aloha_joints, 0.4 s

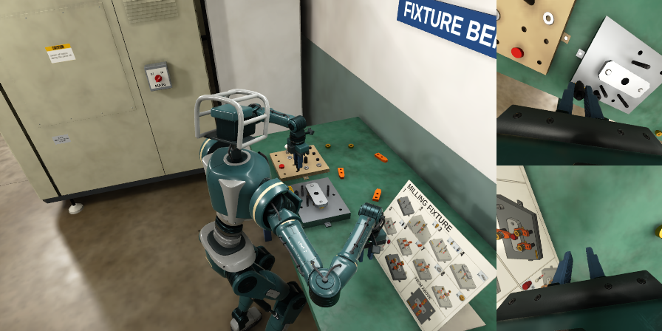R joints 123 107 -118 129 85 -99 -47, 271 -429 66, -1 0 -100, -95 32 1, 27. L joints 96 31 -81 116 100 -99 81, 364 76 154, 0 0 -100, -8 -100 0, 19. Torso joints 363. Base. Camera -418 -983 1085, 37 73 -57, 85 -51 -11
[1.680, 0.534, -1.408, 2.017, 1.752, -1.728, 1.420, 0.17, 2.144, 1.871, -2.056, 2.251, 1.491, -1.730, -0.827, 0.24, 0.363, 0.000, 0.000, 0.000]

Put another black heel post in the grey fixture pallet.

[1.702, 0.261, -1.407, 2.013, 1.774, -1.690, 1.689, 0.00, 2.144, 1.872, -2.056, 2.251, 1.491, -1.729, -0.828, 0.24, 0.364, 0.000, 0.000, 0.000]
